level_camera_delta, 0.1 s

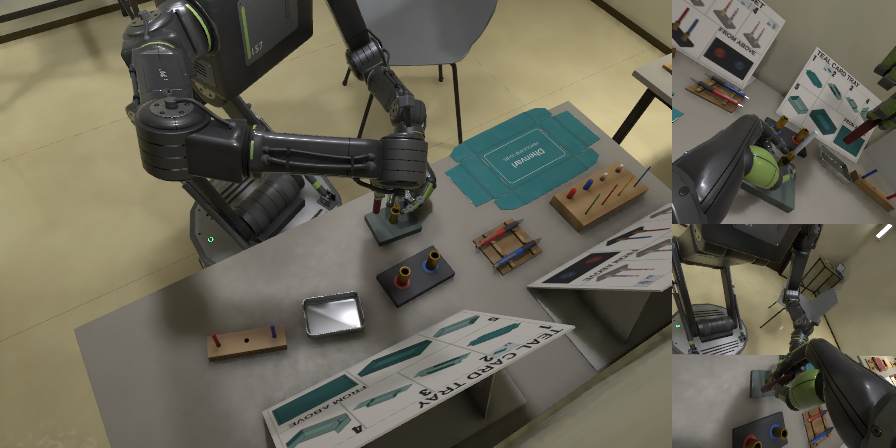R 95 700 526, 1 100 -1, 9 1 100, 4, tips 16 36 124, 25 55 126, 7 55 125, -10 43 56, -22 42 51. L 149 833 584, -56 31 -76, -80 0 60, 6, tips 15 -31 124, 15 -62 125, 6 -43 74, -10 -40 66, -21 -39 59. Base. Camera 1640, 2 84 54, 100 -3 0

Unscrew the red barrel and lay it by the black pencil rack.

R492506493500518499496t501510497i498494498m500495498r499500500l501499500 L500500500500500500501t500500500i500500500m500500500r500500500l500500499 B500500500
